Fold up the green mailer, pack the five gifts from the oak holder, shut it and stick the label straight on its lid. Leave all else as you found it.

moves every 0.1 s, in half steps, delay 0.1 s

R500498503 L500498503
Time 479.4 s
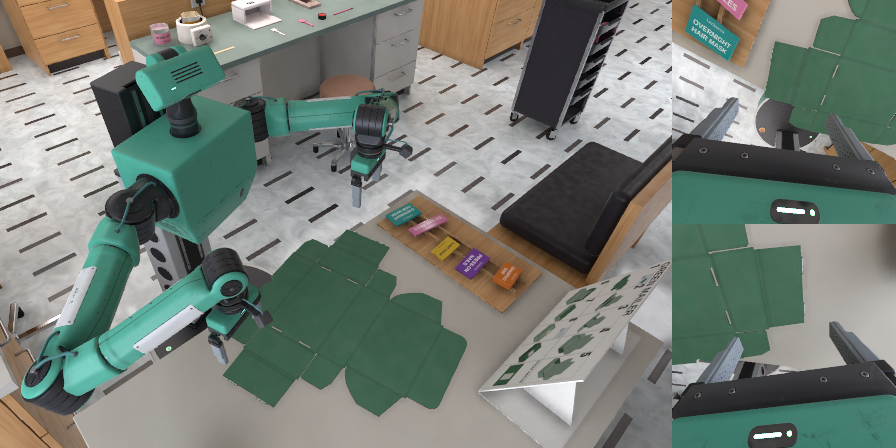C544 R453723388500600500454500411110e376707356 L524704489500600500454500411110e537689572

R500496503 L498496501
R498490501e503492500 L498490501e502494499
R498480501e503482500 L497482503e500484500
R497472503e503474500 L498474504e500476500
R498466504e503470500 L500466503e500470500
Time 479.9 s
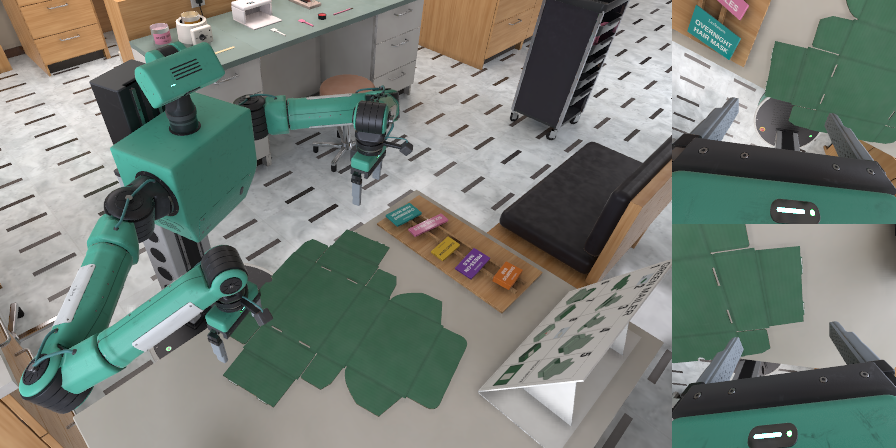C544 R453720388500600500454500411110e376705356 L524701489500600500454500411110e537687571

R500456503e504460499 L500458503e502460499
R500450503e507458499 L497452503e500456497
R498450501e507462499 L497450503e500458497
R498456501e506464500 L500454503e500462497
R500456503e506462500 L500458503e500462497
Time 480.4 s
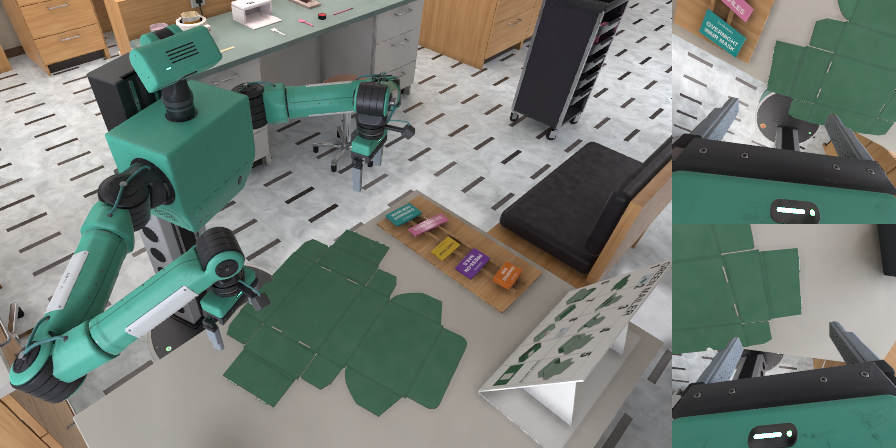C544 R453708388500600500454500411110e377695356 L524689489500600500454500411110e537676571

R500456503e503458500 L498458501e502460499
R500454503e503456500 L498454501e500456497
R497454503e503458500 L500454503e500456500
R497454503e503458500 L498454504e500458500
R498454501e503458500 L498456504e500460500
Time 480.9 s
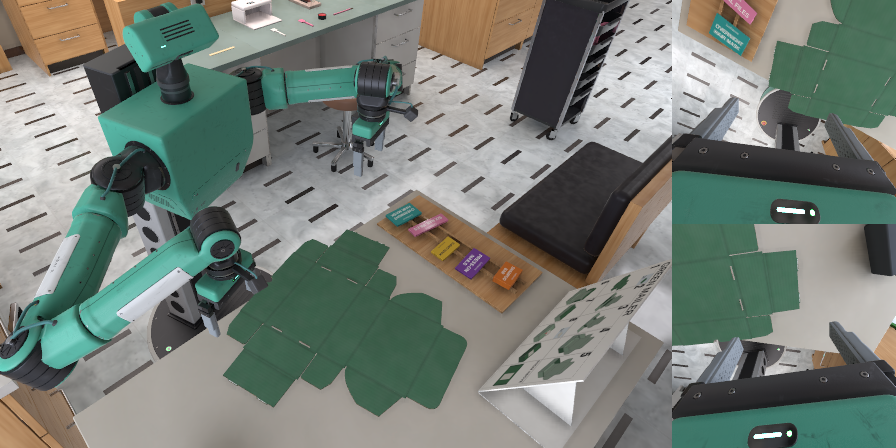C544 R453696388500600500454500411110e377683356 L524678489500600500454500411110e537664571

R500454503e506458500 L498454501e500458497
R500456503e503458500 L498456501e500458497
R500456503e503456500 L500456503e500458500
R497454503e503456500 L498454504e500458500
R498456504e503460500 L498456504e500460500
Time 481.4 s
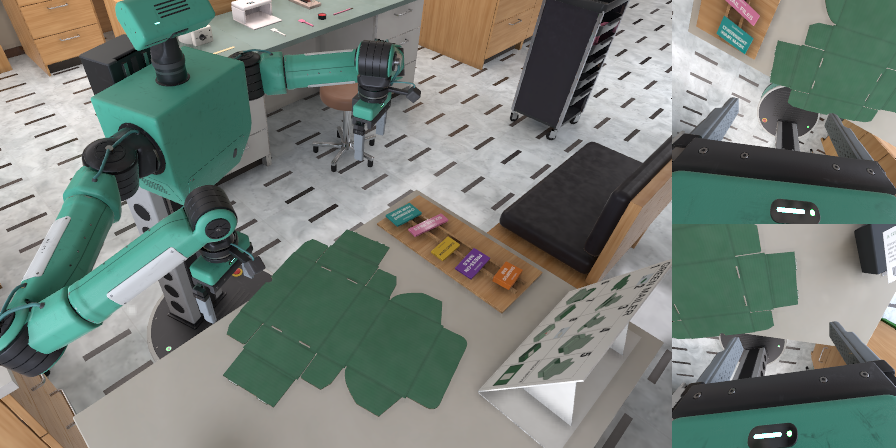C544 R454684388500600500454500411110e377671356 L524666489500600500454500411110e537652571

R500456503e504460499 L497456503e500458500
R500460503e506464500 L498462501e502464499
R498456501e506462500 L500458503e500462497
R500458503e503460500 L500458503e502462499
R497456503e503458500 L498456504e500458500
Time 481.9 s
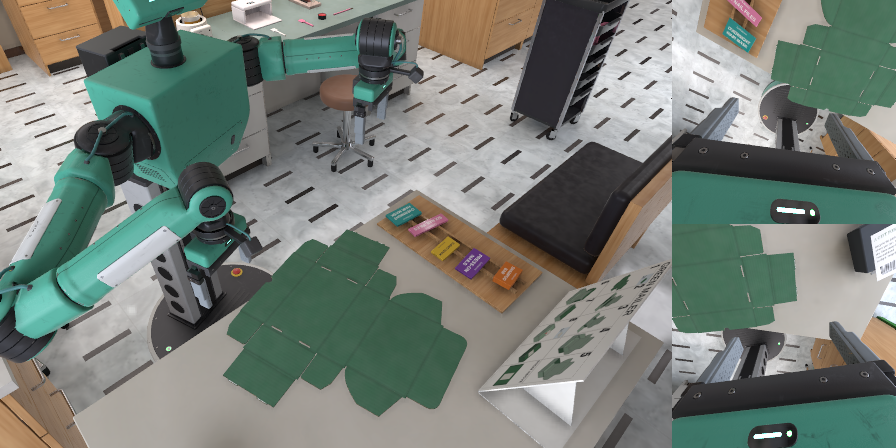C544 R454673388500600500454500411110e377660356 L524654489500600500454500411110e537641571

R497456503e504460499 L497456503e502458499
R500458503e506462500 L498458501e500462497
R500458503e506460500 L500460503e502462499
R500454503e504458499 L500456503e502458499
R498454504e503458500 L498454504e500458500
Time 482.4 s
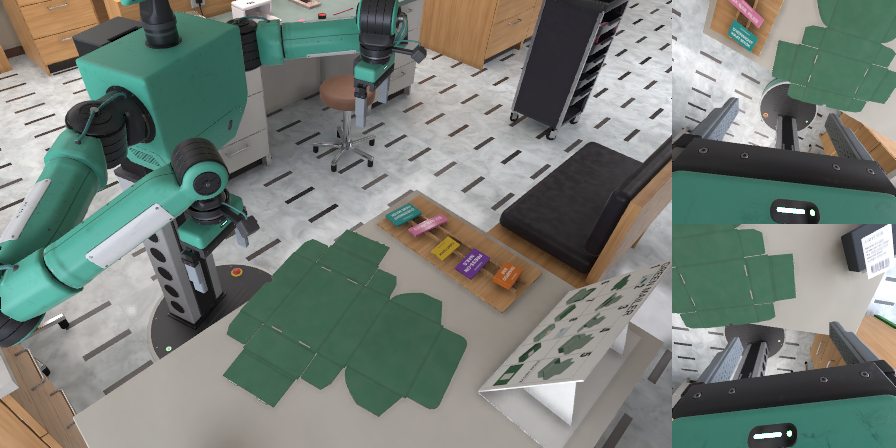C544 R454662388500600500454500411110e377649356 L524643489500600500454500411110e537630571

R498456504e503458500 L498456504e500458500
R497460503e501458502 L498460504e500460500
R498464501e500460500 L497466503e500464500
R500474503e503472500 L498476501e500474500
R500482503e506484500 L500482503e502486499
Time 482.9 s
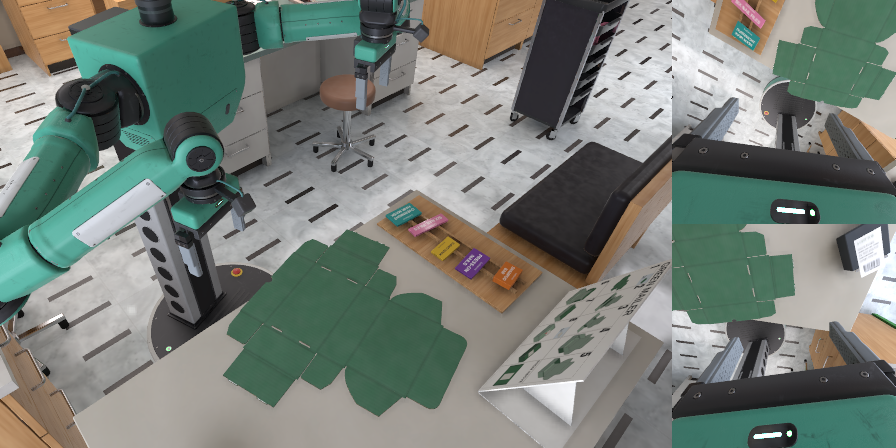C544 R453652388500600500454500411110e376637356 L524633489500600500454500411110e537619572

R498490504
hold
hold
hold
hold
hold
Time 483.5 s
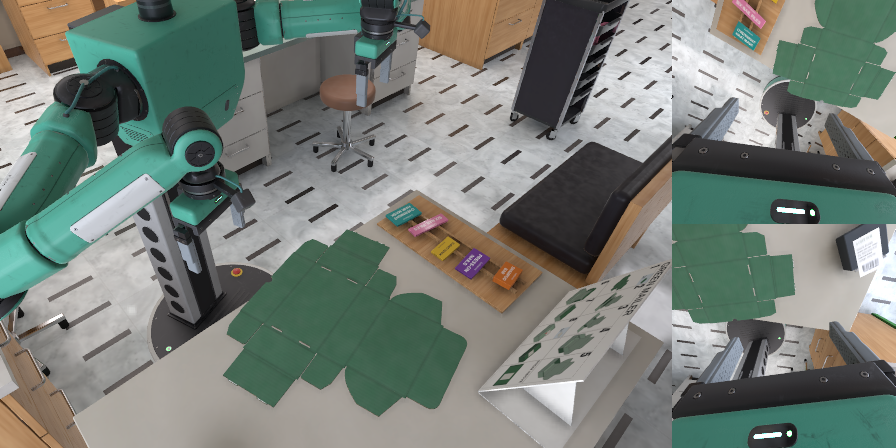C544 R453650388500600500454500411110e376635356 L524632489500600500454500411110e537617572

R500498506
R502502509504502499500
R506506519509502498500
R508510528511504498500
R513512539516506497500e504504499
R513514549522508494500e500502500
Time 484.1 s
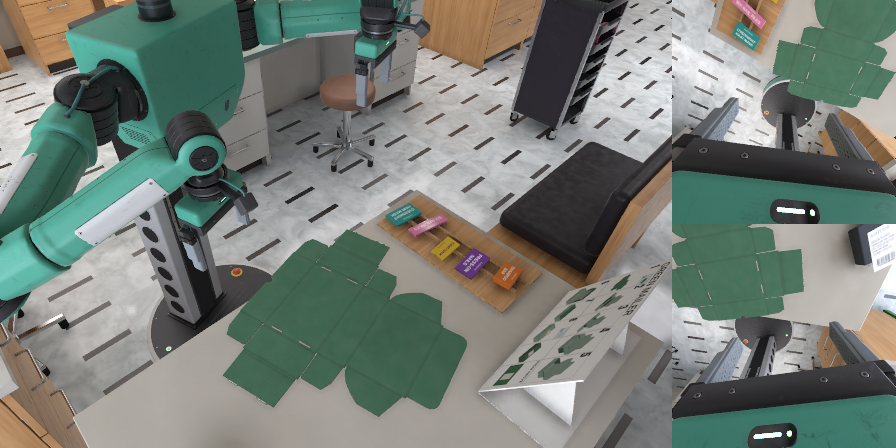C544 R455653393501600507452507413110e376636356 L524632489500600500454500411110e537617572

R516516558526510496500e503506500
R516518568531512497500e504510502
R517514578537516497500e501512502
R518510585543520500500e504514502
R518506591546524505500e504516502
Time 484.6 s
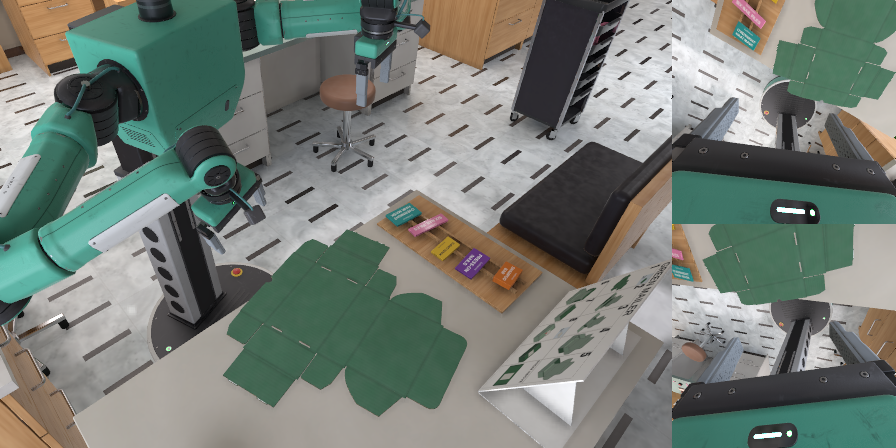C544 R460657410507594535442532425110e376637356 L524632489500600500454500411110e537617572

R518500598553528510500e504514502
R520492596557532511500e500514503
R522482595563536517500e497518503
R523472591565540526500e500518503
R528466584567542532500e503516503
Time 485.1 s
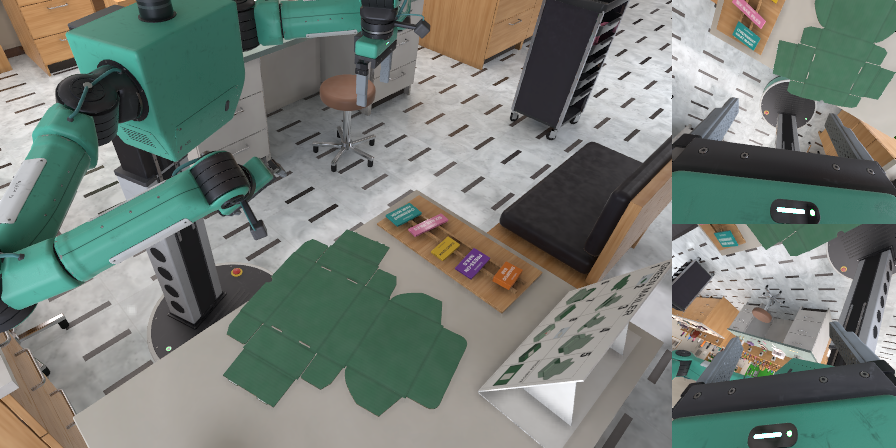C544 R466656435513566574421552468110e376641357 L524632489500600500454500411110e537617572

R536462575570546538500e500520503
R543462558572548546500e497522503
R548464540574550552500e495520504
R555472524575552559500e497522505
R561486506575554565500e494524505
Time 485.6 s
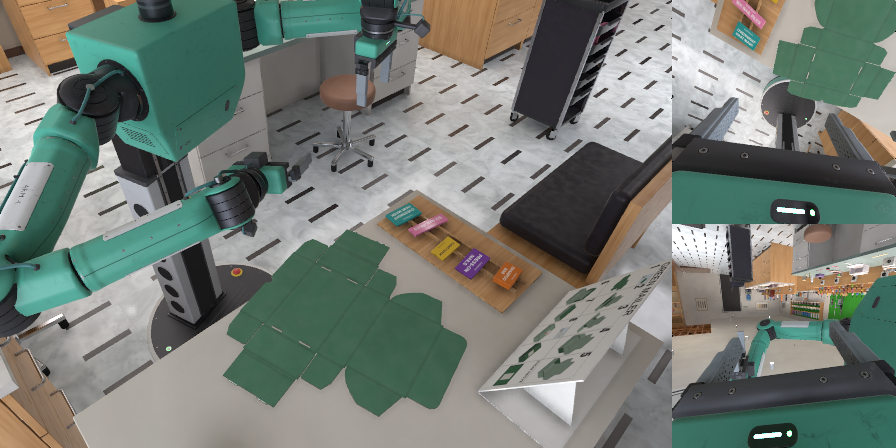C544 R477647451534518592406512533110e376645358 L524632489500600500454500411110e537617572

R566506491574554571500e497524505
R566526475574554573500e498524507
R563542466573554575500
R562550465571552576500
R558552469570550575500
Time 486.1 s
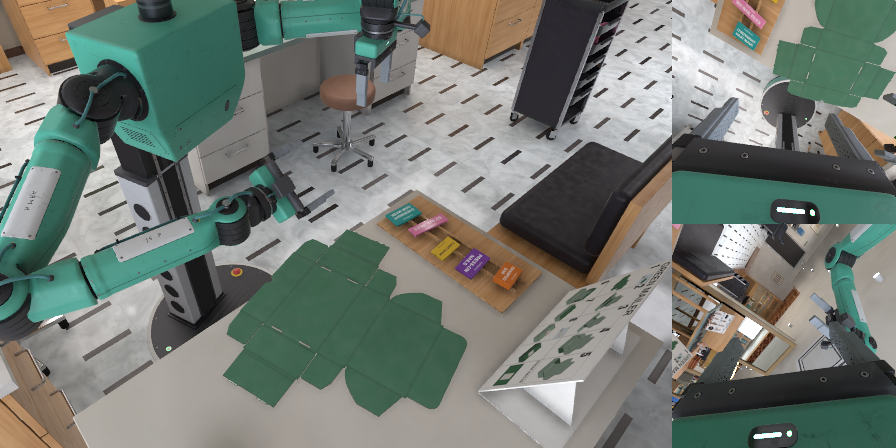C544 R495652445573498568452427549110e375651359 L524632489500600500454500411110e537617572

R550560472566550573500
R537574476564550574500
R518586481560548572500
R502594487553546570500e534514505
R485598492546546569500e535508504
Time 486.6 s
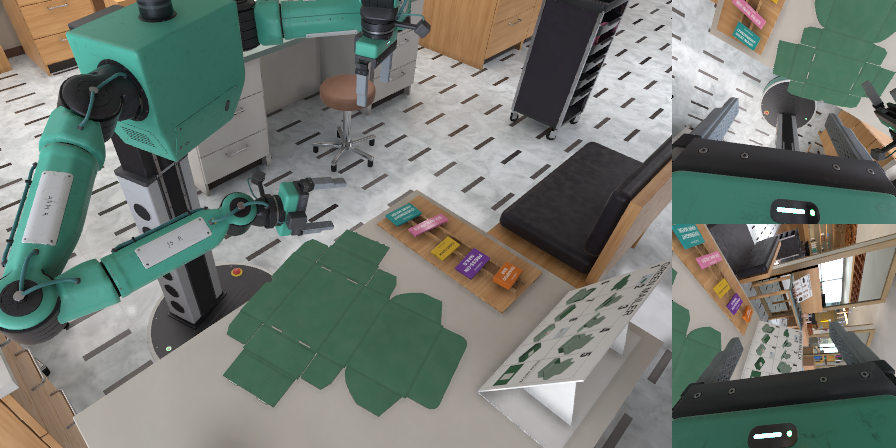C544 R505673438590525535527404498110e382656361 L524632489500600500454500411110e537617571

R469600495540546568500e535504504
R454598502534544566500e534508505
R443590504525542563500e532508507
R433584505521540561500e533506508
R427574505514538559500e531508505
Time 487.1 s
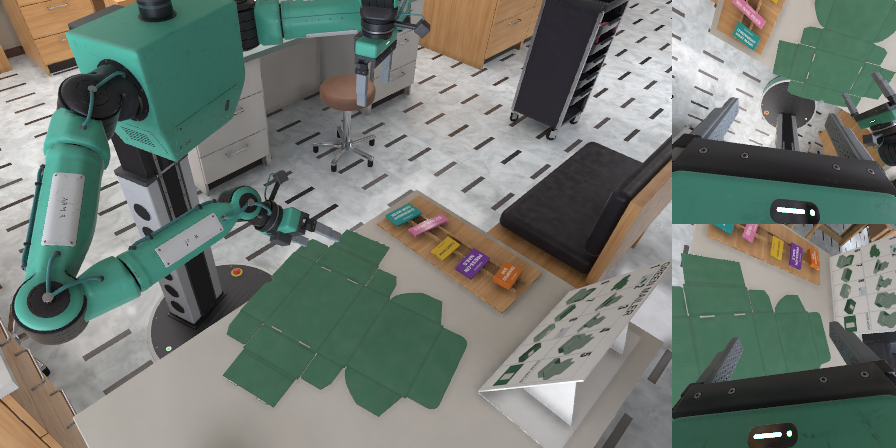C544 R494699437572568515565443450110e390658362 L524632489500600500454500411110e537617571

R424562507510534555500e529508506
R422552507506532550500e526506506
R425540504501528544500e525504507
R428530502497524539500e525502507
R435522501496520535500
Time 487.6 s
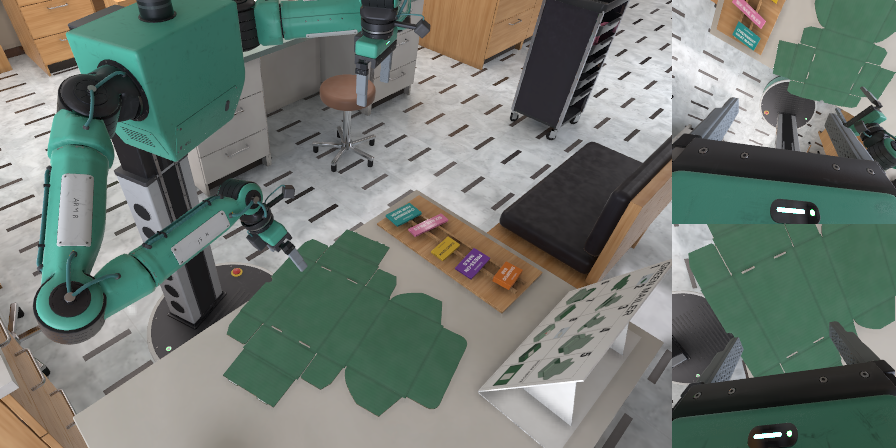C544 R474714438536593504564478426110e396660363 L524632489500600500454500411110e537617571

R442516500495518531500
R452512499494514526500
R460508500494510521500
R470504499495508515500
R479500500496506511500
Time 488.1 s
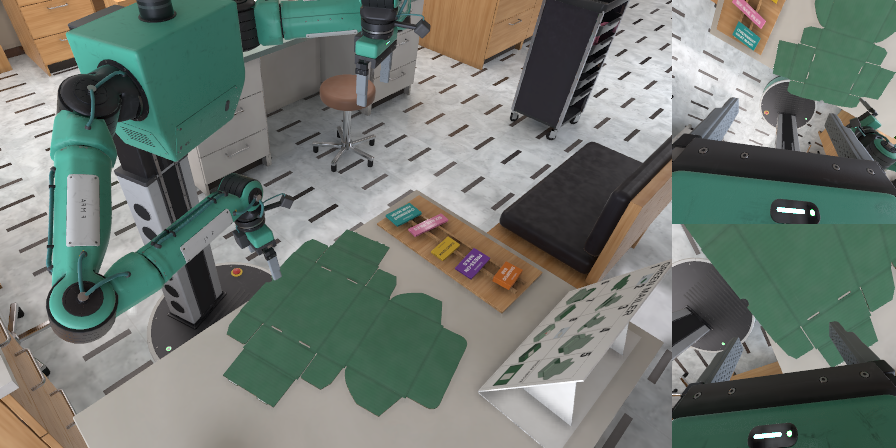C544 R461718438513599496557489418110e400662365 L524632489500600500454500411110e537617572

R487500500
hold
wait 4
R497496503
hold
hold
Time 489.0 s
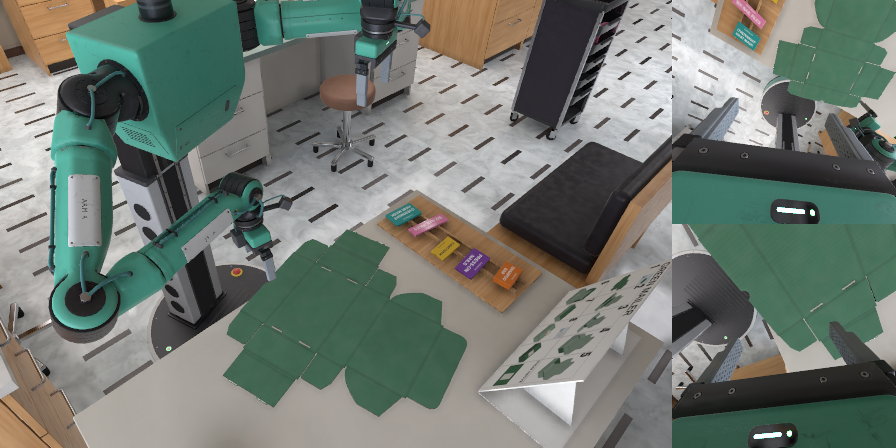C544 R458718438509599495556491417110e400662365 L524632489500600500454500411110e537617572

R500498506500500500491 L496508498500500500478e500496503
R504498520496492498500 L490554477496500501500e498484510
R507500536493482495484 L483604456493502504469e498482513
R510504542492478494500 L482626449490502506500e500512494
R510506542492478494493 L481626448488502508482e504552480
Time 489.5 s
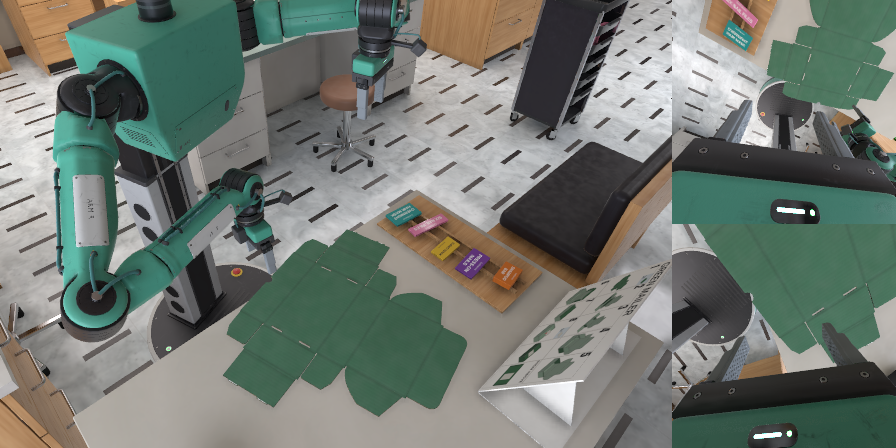C544 R459718442511599493561488421092e405664367 L522643484499600498453498412069e537614573

R509508537492480497500 L480626446489502509500e506570474
R507510536493482495493 L478622447489502509485
R506512532493484495500 L477616449488502508500
R505514530495484497495 L475616450487504509488
R506516529495484497500 L477612452486504512500
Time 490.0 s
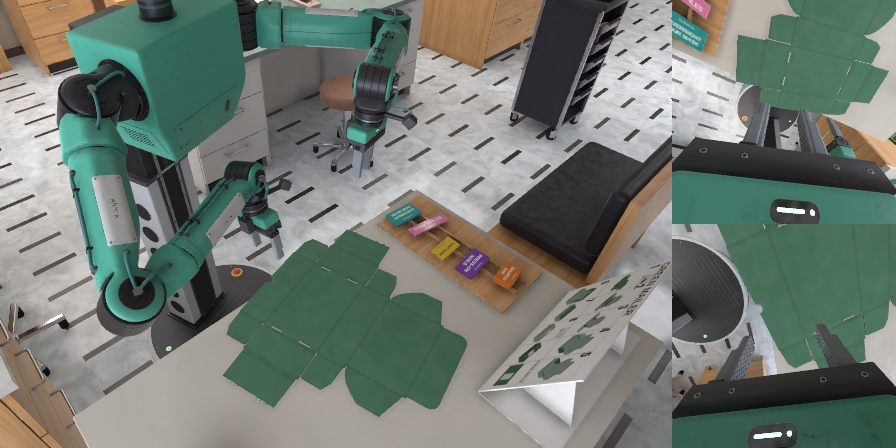C544 R462721451517598488573480435078e416668373 L517676469491599489453486413036e538630567

R507518526495486497496 L481608453486502512490
R506520522496488495500e520506514 L478606453486502512500e486568478
R503522519497490497495 L478602456486504512494
R502524517497492497500 L476600457486504512500
R502524514496492498500 L477596461486502512495
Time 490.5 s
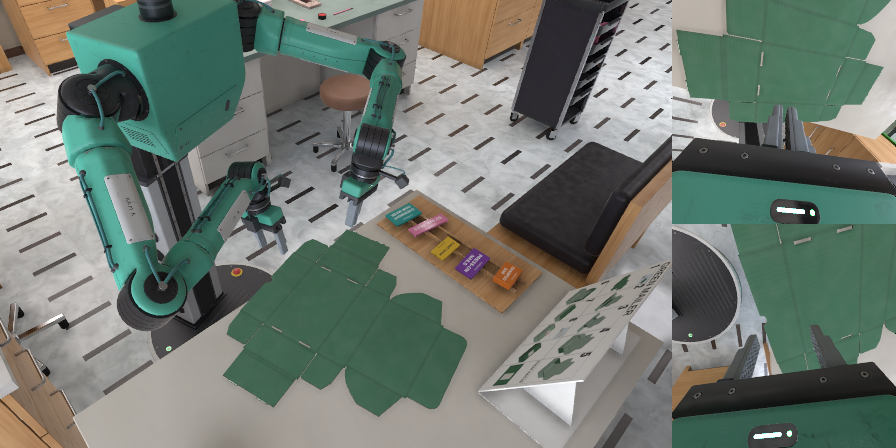C544 R464726458522597487580475445064e422671378 L512706456479595478452471417005e534650561

R502526511497494500500 L477592461485502513500
R504530510499496498500 L477590461485504513500
R501534507 L476590460485504513500e469564474
R500534506499498498500 L476586460485502513500e466558473
R500550503 L476582463485504516500
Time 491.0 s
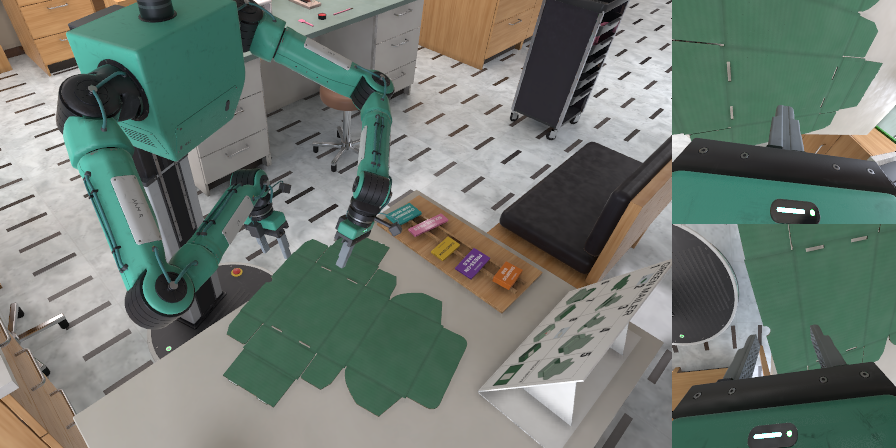C544 R465735461523596486582473450064e423675381 L506731446466588468454455424000e527668555

R501562502 L478576469485504516500
R500550500 L486552481491502511500
R500522500 L495522494495500504500
R498508501 L500506500
hold
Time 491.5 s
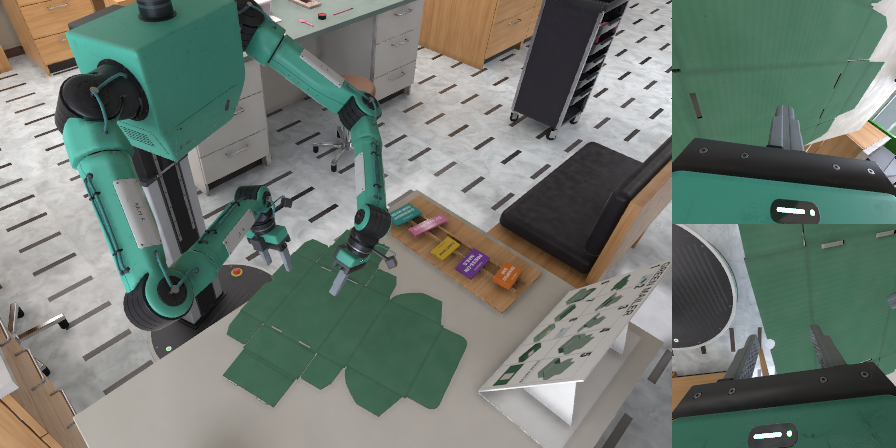C544 R465747461524596485582472450064e421680383 L502748439456581461458443430000e519680550

hold
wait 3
L497496503
hold
hold
hold
